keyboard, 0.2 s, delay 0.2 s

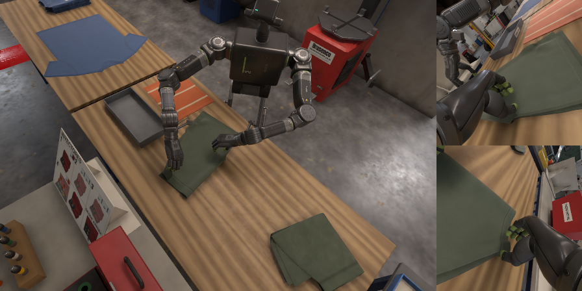R -155 1017 628, -31 95 -9, 54 10 -84, 38, tips 15 21 124, 21 73 125, 4 73 125, -12 74 122, -27 76 109. L 78 1048 748, -20 98 5, 95 20 -25, 26, tips 14 -25 125, 21 -66 125, 4 -66 125, -13 -66 122, -28 -69 109. Base. Camera 1095, 5 81 59, 100 -6 0

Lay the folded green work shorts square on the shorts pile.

R> a2 r4 w27 e6 l2 z7 thumb 0 -1 0 index 0 1 0 middle 0 1 0 ring 0 1 0 little 0 2 0 L> a1 r1 s5 q6 l1 z6 thumb 1 1 0 index 0 -2 0 middle 0 -1 0 ring 0 -1 0
